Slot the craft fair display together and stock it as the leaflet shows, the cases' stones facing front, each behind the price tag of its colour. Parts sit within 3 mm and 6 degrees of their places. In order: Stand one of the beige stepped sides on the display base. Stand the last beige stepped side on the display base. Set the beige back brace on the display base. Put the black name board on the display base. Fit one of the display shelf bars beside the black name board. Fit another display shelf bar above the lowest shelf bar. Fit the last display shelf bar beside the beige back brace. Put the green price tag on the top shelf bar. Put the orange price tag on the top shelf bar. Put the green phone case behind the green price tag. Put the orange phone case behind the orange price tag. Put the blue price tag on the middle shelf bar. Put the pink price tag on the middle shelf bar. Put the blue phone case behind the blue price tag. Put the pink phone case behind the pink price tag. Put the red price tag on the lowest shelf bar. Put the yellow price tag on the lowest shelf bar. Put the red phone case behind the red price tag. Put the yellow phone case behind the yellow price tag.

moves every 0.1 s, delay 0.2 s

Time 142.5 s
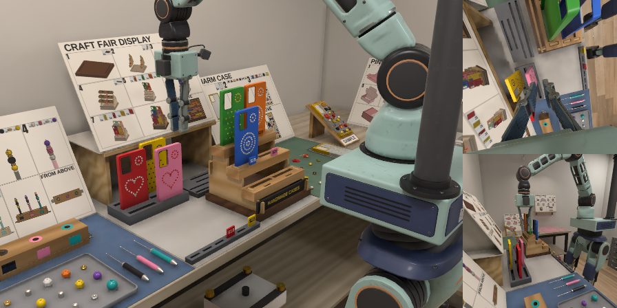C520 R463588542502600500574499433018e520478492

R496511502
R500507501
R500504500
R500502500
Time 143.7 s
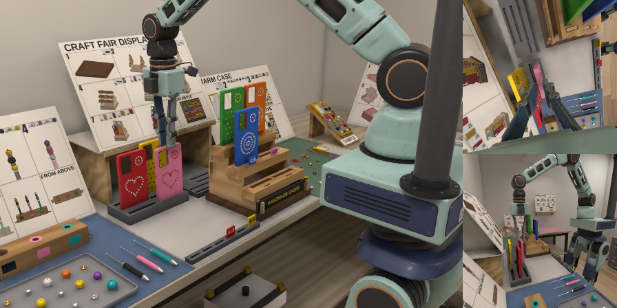C520 R458597544501600501574500433018e516483494

R500508500
R500505500500500500500
hold
hold
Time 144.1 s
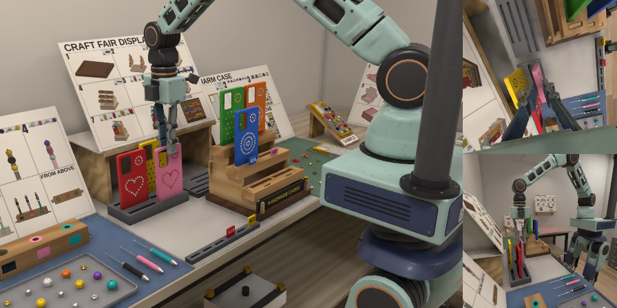C520 R459601544501600501574500432018e515485494

R500499500500500500482
hold
R500500500
hold
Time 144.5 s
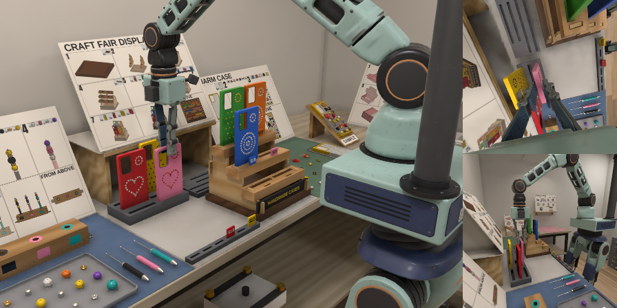C520 R459601544501600501574500432015e515485494

hold
hold
R499499500
R499492500
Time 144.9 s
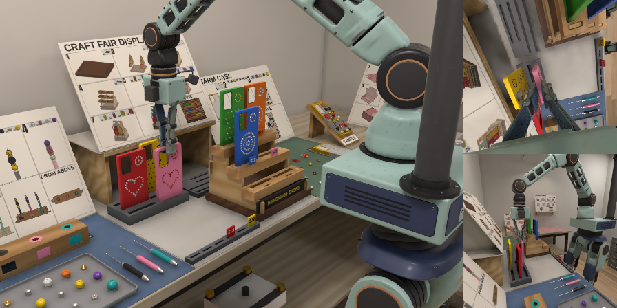C520 R459601544501600501574500432009e515485494

R500483500
R500475501
R502471500
R511471493
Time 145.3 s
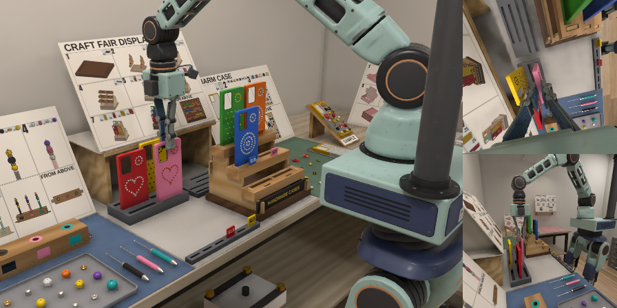C520 R459597544501600501574499432009e516484494

R522472485
R531474479
R537475477
R542476477
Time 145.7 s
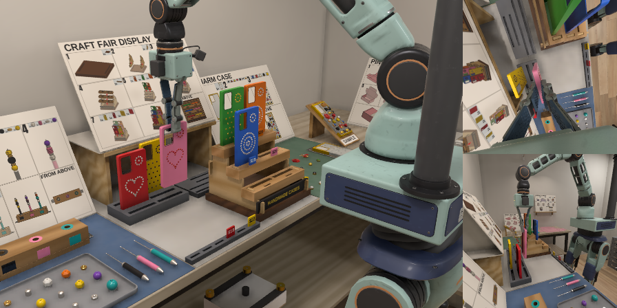C520 R467583538500600502574501432008e526472487

R545477477
R546479480499500498500
R546481485
R546483493
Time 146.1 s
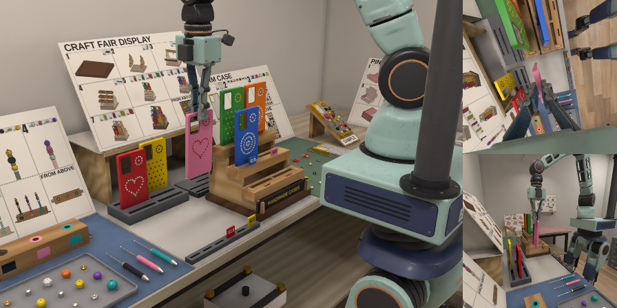C520 R483574530500600502574501432008e540461481

R545485502499500498500
R543488513
R541490524499500498500
R539492532
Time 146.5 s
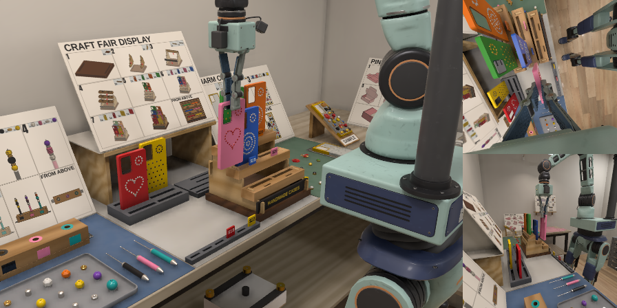C520 R505566529501600501574500432008e560453476

R536492537499500499500
R533494540499500499500
R529496540
R524498540500500498500
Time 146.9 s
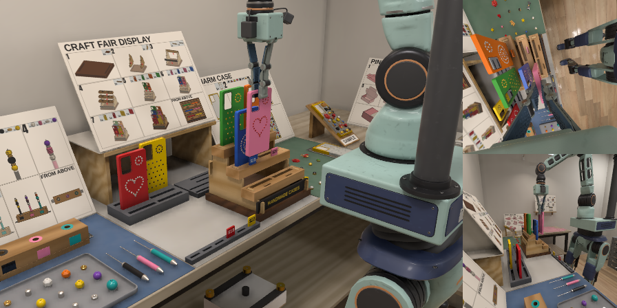C520 R521563544502600498574497432008e562453479

R519499538
R510503533
R501506527
R492512517
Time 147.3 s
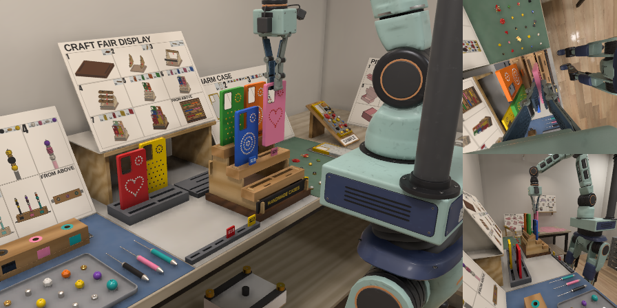C520 R529563560504600497574495432008e557456487

R488516508
R491514503
R497510501
R500507500
